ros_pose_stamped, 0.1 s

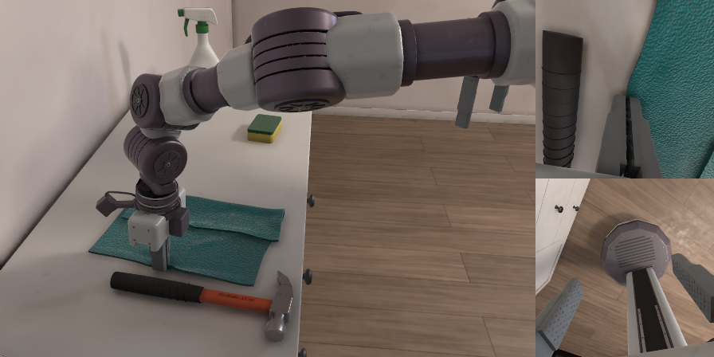R 308 14 1011, 0 0 -100, 0 -100 0, 104. L 503 588 818, 6 4 -100, 58 -81 1, 2. Camera -102 860 1394, 65 -54 -53, -64 -77 1
right_pose: {position: {x: 0.3083, y: 0.0137, z: 1.0110}, orientation: {x: 1.000, y: 0.000, z: -0.001, w: 0.001}}
right_gripper: {position: 0.1040}
left_pose: {position: {x: 0.5031, y: 0.5885, z: 0.8176}, orientation: {x: -0.952, y: -0.304, z: -0.037, w: 0.009}}
left_gripper: {position: 0.0024}

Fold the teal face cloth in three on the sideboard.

right_pose: {position: {x: 0.3087, y: 0.0138, z: 1.0110}, orientation: {x: 1.000, y: 0.000, z: 0.000, w: 0.000}}
left_pose: {position: {x: 0.5022, y: 0.5885, z: 0.8235}, orientation: {x: -0.952, y: -0.304, z: -0.035, w: 0.011}}
left_gripper: {position: 0.0000}
